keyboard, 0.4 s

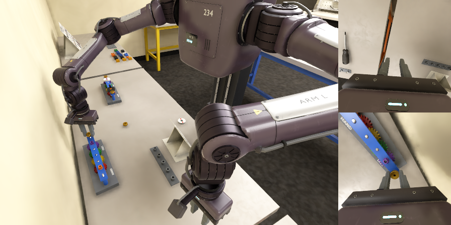R -366 601 638, 0 100 0, -100 0 2, 24. L 79 488 226, 0 100 0, -60 0 80, 28. Base. Camera 699, 0 60 80, 100 0 0

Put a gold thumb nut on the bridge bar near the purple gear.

R> f2 x23
